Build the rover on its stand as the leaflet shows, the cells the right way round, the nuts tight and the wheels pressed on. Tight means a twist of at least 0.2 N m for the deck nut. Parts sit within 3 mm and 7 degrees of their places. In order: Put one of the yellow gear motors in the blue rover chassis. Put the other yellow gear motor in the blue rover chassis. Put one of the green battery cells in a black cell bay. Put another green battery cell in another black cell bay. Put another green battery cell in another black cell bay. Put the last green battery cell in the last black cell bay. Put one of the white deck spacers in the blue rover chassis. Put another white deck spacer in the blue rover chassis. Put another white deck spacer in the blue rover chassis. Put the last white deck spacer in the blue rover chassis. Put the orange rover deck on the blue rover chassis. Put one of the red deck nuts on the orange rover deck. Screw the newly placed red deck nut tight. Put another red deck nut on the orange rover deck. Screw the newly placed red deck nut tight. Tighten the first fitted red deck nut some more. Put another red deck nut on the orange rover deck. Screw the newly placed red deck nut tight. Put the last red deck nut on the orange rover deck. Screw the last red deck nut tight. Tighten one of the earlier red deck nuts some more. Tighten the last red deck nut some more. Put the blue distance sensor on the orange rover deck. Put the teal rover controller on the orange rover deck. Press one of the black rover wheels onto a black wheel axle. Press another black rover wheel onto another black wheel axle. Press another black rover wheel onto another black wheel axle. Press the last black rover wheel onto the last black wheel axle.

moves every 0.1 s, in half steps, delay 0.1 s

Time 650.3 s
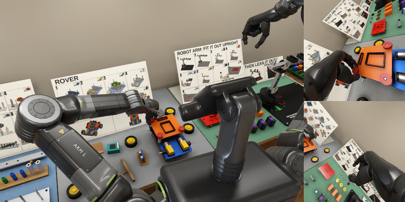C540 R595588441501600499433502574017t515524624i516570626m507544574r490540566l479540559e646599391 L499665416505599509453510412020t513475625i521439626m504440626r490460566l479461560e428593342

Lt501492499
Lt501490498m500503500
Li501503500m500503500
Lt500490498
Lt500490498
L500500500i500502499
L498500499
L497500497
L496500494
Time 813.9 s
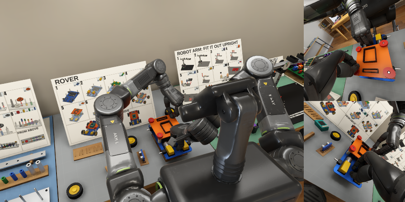C540 R524674384500600500456500590000t515536624i516558625m506544574r491540567l479539560e592603413 L522665423504600496421506562000t528446619i522444624m505447624r489457556l478458551e463621379

L500496500
R503518497 L503496499
L503496497
L504496495m500506497e494490498
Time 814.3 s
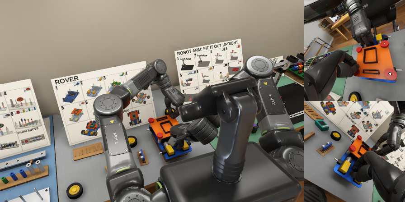C540 R524674384500600499456501590000t515537624i516558626m506544574r491540567l479539560e592603413 L523665422504600496421505561000t527446620i522444624m505451622r489457556l478458551e462621379

L502494494
L501490496t491492496i500508497m501502499
L501486496t492491496
Rt502496501i498502501 L501484496t495490495i499512496m500503498
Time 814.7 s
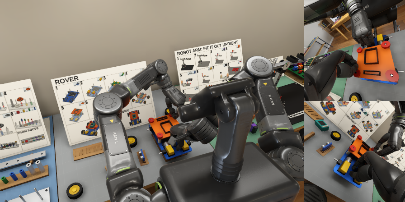C540 R524674384500600499456501590000t515536625i516557625m506544574r491540567l479539560e592603413 L524664422503600496421505561000t523446619i523442625m506452622r489457556l478458551e462620379

L499484497
Ri498503501 L495484502
L494484504
Rt499502499 L493486506i498513495m500506496
